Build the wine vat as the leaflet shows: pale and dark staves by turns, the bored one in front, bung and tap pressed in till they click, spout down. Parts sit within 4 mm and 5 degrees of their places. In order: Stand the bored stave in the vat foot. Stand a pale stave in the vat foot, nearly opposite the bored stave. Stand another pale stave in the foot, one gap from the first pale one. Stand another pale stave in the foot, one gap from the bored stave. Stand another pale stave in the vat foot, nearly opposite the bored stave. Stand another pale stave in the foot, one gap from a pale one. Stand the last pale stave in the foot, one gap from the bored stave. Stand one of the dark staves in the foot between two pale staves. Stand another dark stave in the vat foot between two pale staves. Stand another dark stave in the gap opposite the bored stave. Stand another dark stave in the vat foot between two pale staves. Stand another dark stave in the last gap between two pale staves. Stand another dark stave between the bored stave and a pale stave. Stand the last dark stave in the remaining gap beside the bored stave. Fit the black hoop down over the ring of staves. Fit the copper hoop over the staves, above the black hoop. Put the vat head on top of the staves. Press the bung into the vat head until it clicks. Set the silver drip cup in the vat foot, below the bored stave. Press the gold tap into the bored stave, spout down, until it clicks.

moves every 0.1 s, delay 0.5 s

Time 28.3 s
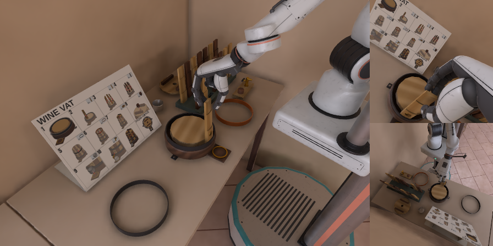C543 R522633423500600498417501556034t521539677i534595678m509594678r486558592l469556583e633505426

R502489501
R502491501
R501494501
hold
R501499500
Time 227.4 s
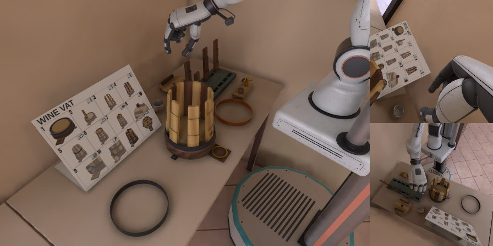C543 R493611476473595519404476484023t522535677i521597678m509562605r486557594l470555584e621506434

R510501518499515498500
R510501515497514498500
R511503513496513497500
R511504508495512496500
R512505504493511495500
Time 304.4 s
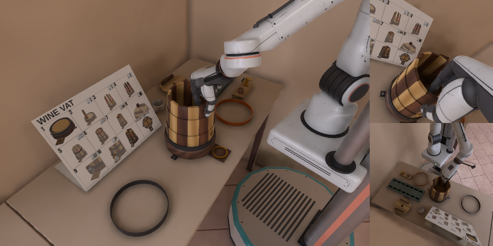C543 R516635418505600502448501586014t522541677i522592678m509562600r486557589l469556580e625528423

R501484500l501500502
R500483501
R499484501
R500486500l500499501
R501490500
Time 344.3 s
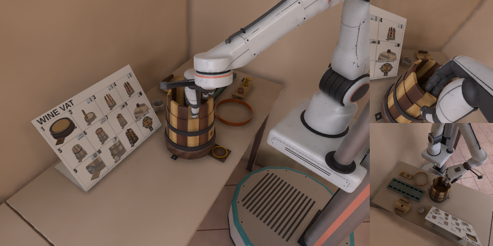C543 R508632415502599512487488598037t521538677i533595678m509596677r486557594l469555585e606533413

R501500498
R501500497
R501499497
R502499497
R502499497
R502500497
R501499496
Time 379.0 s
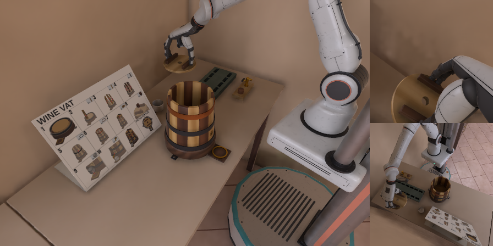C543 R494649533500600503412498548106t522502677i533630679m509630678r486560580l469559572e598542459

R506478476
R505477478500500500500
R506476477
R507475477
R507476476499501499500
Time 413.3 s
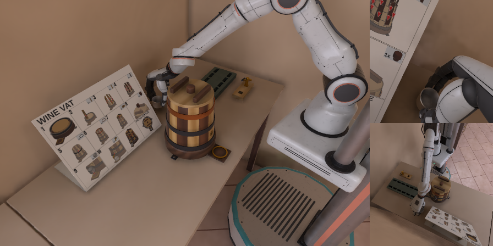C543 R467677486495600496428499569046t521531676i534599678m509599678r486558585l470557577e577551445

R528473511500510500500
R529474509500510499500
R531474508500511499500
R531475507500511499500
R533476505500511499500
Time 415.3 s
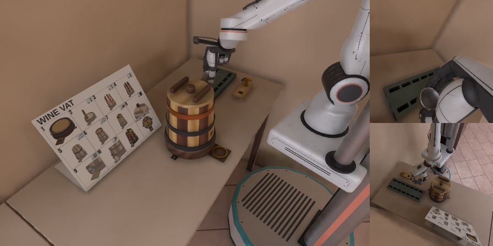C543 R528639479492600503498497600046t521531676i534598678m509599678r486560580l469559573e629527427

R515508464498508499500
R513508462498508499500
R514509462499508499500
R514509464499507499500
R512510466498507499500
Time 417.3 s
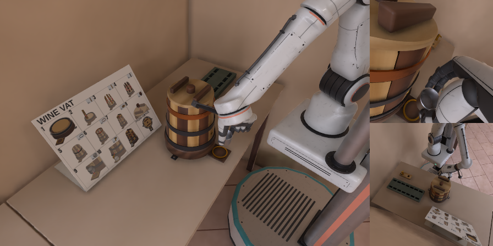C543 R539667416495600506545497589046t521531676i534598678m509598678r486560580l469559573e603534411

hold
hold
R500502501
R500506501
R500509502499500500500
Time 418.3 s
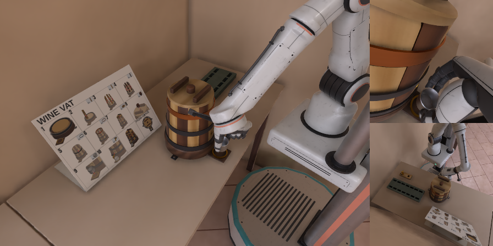C543 R537675415495600504545498589046t521531676i534598678m509598678r486560580l469559573e597538409

hold
hold
hold
R501500500
R501502500
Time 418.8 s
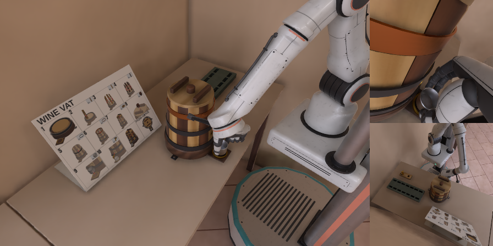C543 R537680416496600503545499589046t521531676i534598678m509598678r486560580l469559573e593540408

R501503500
R501502500
R501502500
R501502500
R501502500
R500502500
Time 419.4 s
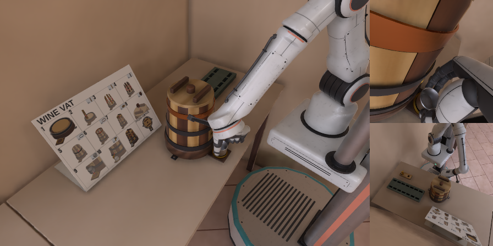C543 R537681416496600503545499589046t521531676i534598678m509598678r486560580l469559573e593540407

hold
R501499501
hold
hold
hold
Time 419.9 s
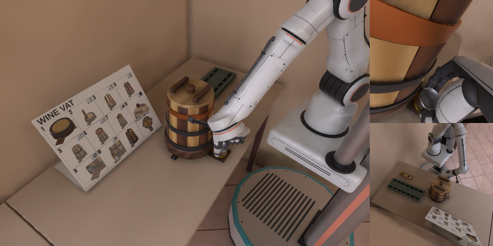C543 R537682416496600503545499589046t521531676i534598678m509598678r486560580l469559573e592541407

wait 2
Rt501514498i500492499m499493498r499501499
R500500500t500507499i500496499m500496499r500501500
Rt500500499i499500500m501500500r500499500
Rt500499500i499501500m500501500r500499500
Rt500499500i500502500m500502500
Rt500499500i500503500m500503500
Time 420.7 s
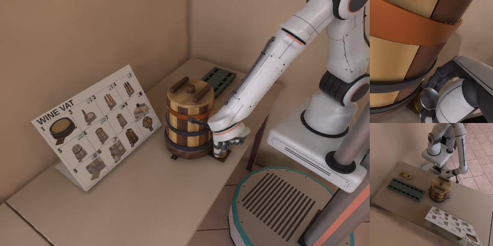C543 R537682416496600503545499589046t521531676i534598678m509598678r486560580l469559572e592541407

Rt500497500i500504500m500504500
Rt500492500i500510500m500510500r500498503l500500503
R501499501t500494500r500498509l500499505
Rr500500507l502496506
Rr500499505l501497507
Rt501500500r500500503l500500504
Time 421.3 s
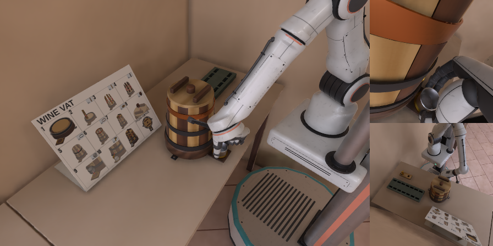C543 R537683416496600503545499589052t521528676i533601678m509601678r486560580l469559573e591541407

Rr500500503l500500504
Rr500500503
Rr500500503
Rr500500503l501499502
Rr500500502
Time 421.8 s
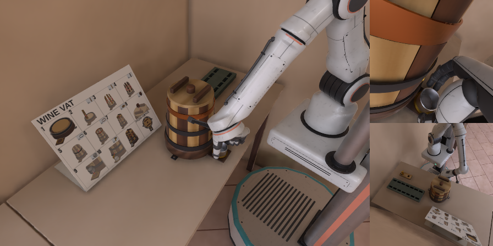C543 R537683416496600503545499589068t521522676i534611678m509611678r486557588l470556581e591541407

Rl500500501
R501496500
R501490500
R501483499
R502477499
R505472502
R510468507i500501500m500501500
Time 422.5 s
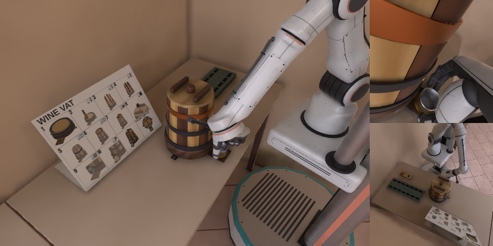C543 R537683416496600503545499589067t521522676i534611678m509611678r486557594l470555585e591541407

R516469514500502500500t500499500
R522473520500503499500
R524477522i500501500m500501500
R523480522500502499500
R523482524500503499500t500499500i500501500m500501500
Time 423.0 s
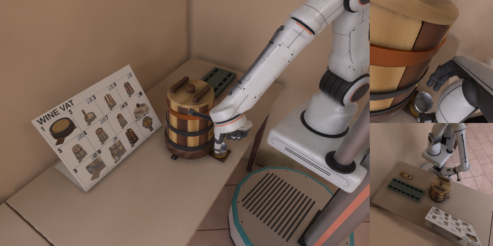C543 R538673416496600503545499589067t521522676i534611678m509611678r486557594l470555585e598537410

R525482529500504498500i500501500
R523485533500503497500
R519490536499503496500
R513494539498503496500
R508496541498503495500
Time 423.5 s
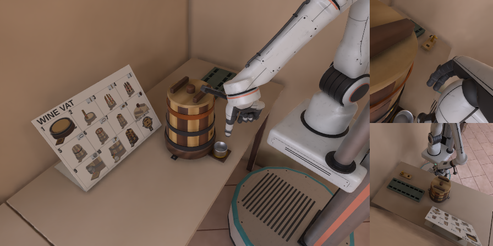C543 R548659425496600502547500588069t521521676i534612678m509612678r486557594l470555585e615530419

R507497541499503495500
R509497540499502495500
R510496541499502495500
R509496542499503495500
R508497541498503495500
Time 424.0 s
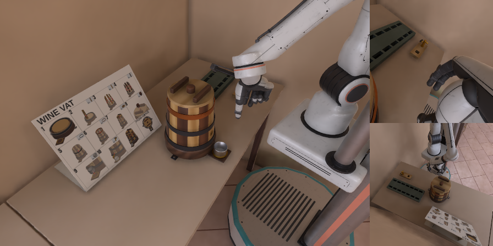C543 R559652442501600498552501585071t521521676i534613678m509613678r486557594l470555585e629527425

R508497539498502495500
R509497538499502495500
R510499538499502495500
R510502539498502495500
R508503539497502494500
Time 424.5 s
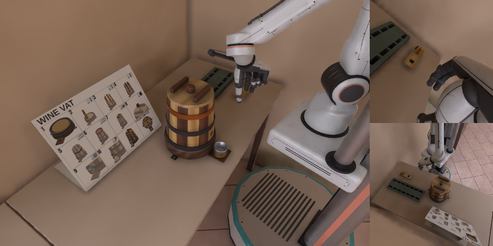C543 R564650464509599492556501583071t521520676i534613678m509613678r486557594l470555585e629527427

R507504539496502494500
R507505540496503494500
R509505541496502494500
R509505541497502493500
R510504540497502493500
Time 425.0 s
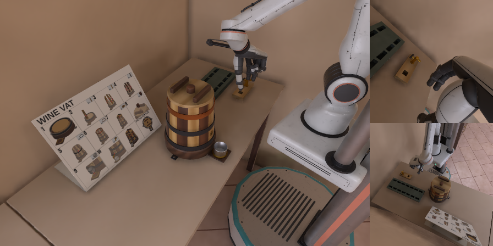C543 R569649485518597486559501581071t521520676i534613678m509613678r486557594l470555585e623528431

R509503539496502494500
R510504540496502494500
R510506541496502494500
R510510537496501495500
R510515529498501496500
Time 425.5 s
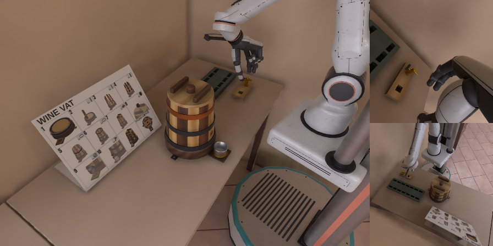C543 R573652505528593475563502578071t521520676i534613678m509613678r486557594l470555585e610532443

R509518517500500497500
R506519507
R504516502501500500500
R504513501
R503508500
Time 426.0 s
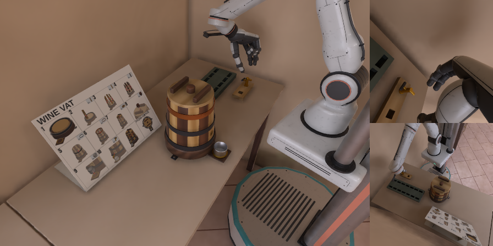C543 R578655526537586465566502575071t521520676i534613678m509613678r486557594l470555585e601541459

hold
hold
R500499500
hold
Ri500501500
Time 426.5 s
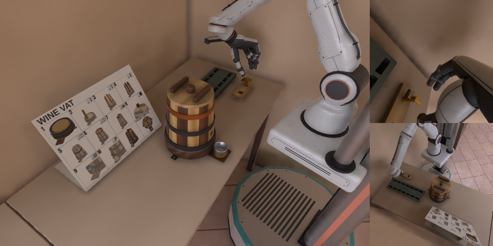C543 R581664532539585464567501574071t521520676i534613678m509613678r486557594l470555585e597545465

Rt500495501i499507501m499492497
Rt500484502i495517502m498474482
Rt500473501i491528500m498457457
Rt500472498i492525497m500460440
Rt500481496i493516496m501478451
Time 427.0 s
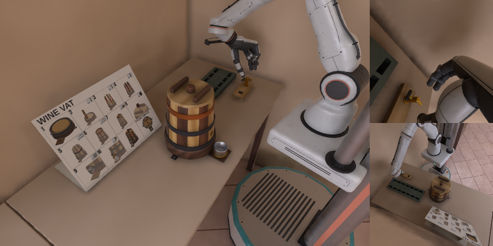C543 R581665532539585465567501575071t521520676i534613678m509613678r486557594l470555585e597546465

Ri497507498m501494479
Ri498503499m501499492
Rt500498500m501500495
hold
hold
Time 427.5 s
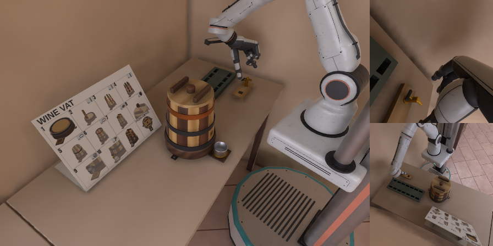C543 R581665532539585465567501575092t521490677i525643678m507564622r486557594l470555585e597546465

hold
R501501499t500504501i499502499
R501503500i499498500l501500499
R501505500500499500500t500501501i499501500l501500500
R501506500t500505501i500498499
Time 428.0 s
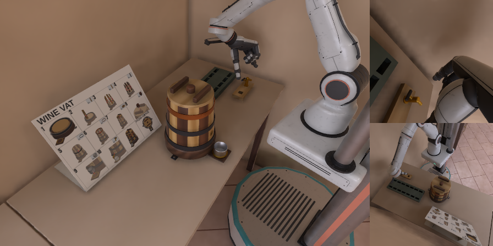C543 R581665532539585465567501575098t521484675i522643678m509562606r486557594l470555585e597546465

R501507500t500510501i500494499
R501508500500499501500t500513501
R502507500
R503507499i500495499
R502508499501499500500t500503498i500491499
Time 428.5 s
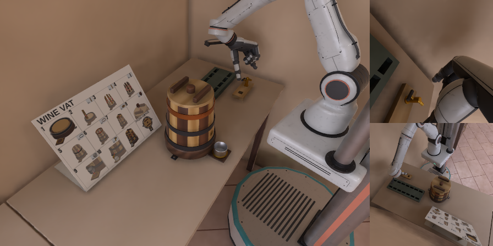C543 R581667532539585465566501575092t521486676i521638679m509562605r486557594l470555585e597546465

R501509499t500508499i500490499
R501510499t500510500i500489500
R501511499t500512500i500487500
R501510499t500512500i500487500
R500508499t500510500i500488500
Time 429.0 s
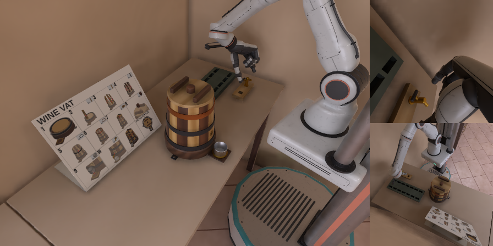C543 R582671532539585465565501576073t521500677i521628678m509562605r486557594l470555585e596547467

R500506499t500510500i500488500
R501504499t500510500i500488500
Rt500510500i500495500
Rt500511500i500495500
Rt500511500
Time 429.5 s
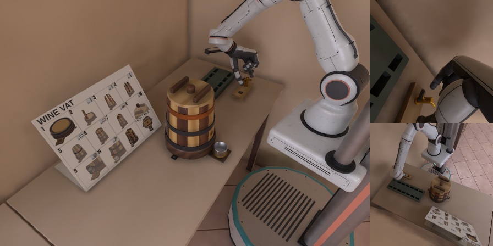C543 R582677532540585466565500576047t521517677i521608678m509562605r486557594l470555585e594550468

Rt500501499i500496499l500500499
Rt501505498i501491498m500500497r500500497l500500497
Rt500503500i500499500m499500500r499500500l499500500
Rt500504500i500499500r499500500l500500501
R500500499t500508499i500495499m500501497r500501497l500501498
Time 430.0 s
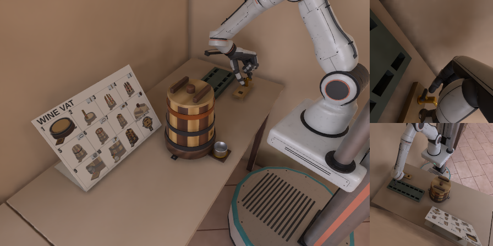C543 R582679531540585466565500576025t521532677i522596678m509561605r486557594l470555585e593550469

Rt499500501i499502501m500501501r500500501l501500500
Rt500501500i499500500m500500501
Rt500497501i499505501m500500503
Rr500500501l500500501
R502499500t500500501i500500501
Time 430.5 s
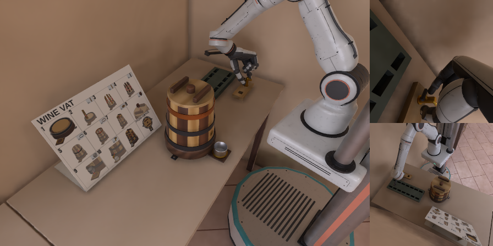C543 R582679531539585466565500576016t522539676i522592677m509561605r485557593l469555584e593550469

R503498499t500506499i500494499m500500499r500500498l500500499
R503498499t500505500i500495500m500500501r501500500l501500500
R502499499t500504499i500496499m499500500
Rt500506498i501494498m500500497r500500498l500500498
Rt500499500i500499500m500500501r499500500l500500501
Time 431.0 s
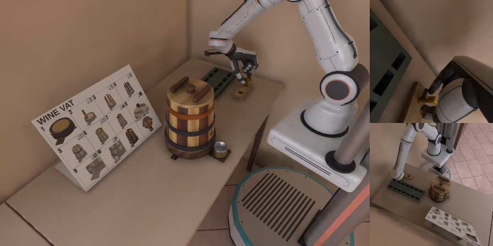C543 R582679531540585466565500576017t521540676i521594678m509562605r486557594l470555585e593550469

Rt500503499i500496499m500500499r499500499l500500499
Rt501508498i501492498m500500496r500501496l501501497
Rt501512497i502488496m500500495r500500496
Rt501509498m500500495r500500496l501501496
Rt500505499i500495499m500500496r500501496l501501497
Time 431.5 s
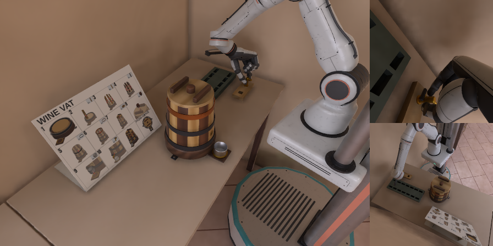C543 R583679531539585466565500576005t522547675i522585677m509562603r486557592l470555583e593550469

Rt501511497i502490497m500500496r500501496l500501497
Rt502520493i503481493m500500496r500501496l500501497
Rt502521493m500500496r500501496l500501497
Rt502522493i503479492m500500496r500501496l500501497
Rm500500496l500501497
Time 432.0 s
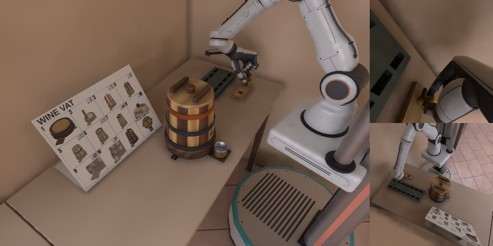C543 R583679531540585466565500576001t522549675i523582676m509562599r486557588l470557579e593550469

Ri504479492m500501497r499501497
Rm500501497r499502498l500501498
R501498500
R501496500
R501493500
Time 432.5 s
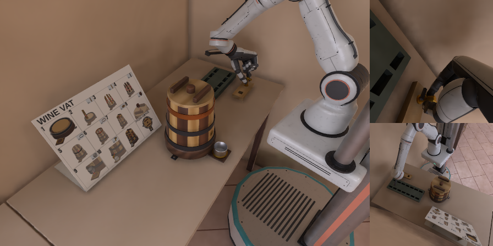C543 R583679531540585466565500576000t522551675i523582676m509562592r486559582l469559574e593550469

R502490499
R502487500
R502484500
R501482500
R501483499
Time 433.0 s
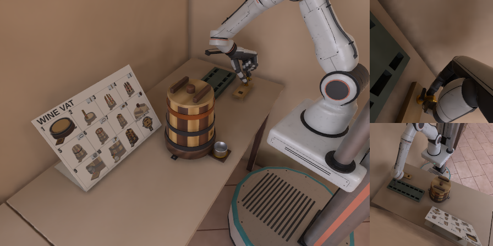C543 R583678531540585466565500576000t522551675i524582677m509563589r485560580l469560572e594550469

R500486499
R500489499
R500492499
hold
hold
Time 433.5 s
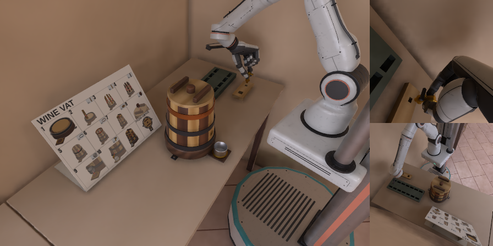C543 R583670531539586466565501576000t522551675i524582677m509563589r485560580l469560572e596546466

hold
R502494495497497501500t504521492m500501500
R501488489495493501500
R500483484493488501500
R497480480491485501500
R497479477490484502500
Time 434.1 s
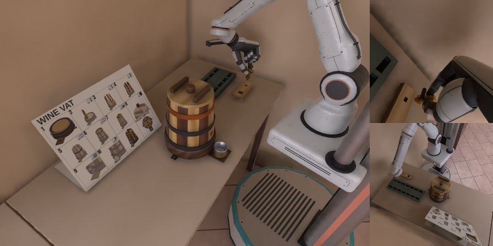C543 R583666531539585466565500576000t522551675i524582677m509563589r485560580l469560572e598545464

R497480475490483502500
R499481475490483502500
R499481475490484501500
R499480474490484501500
R498481474491484502500
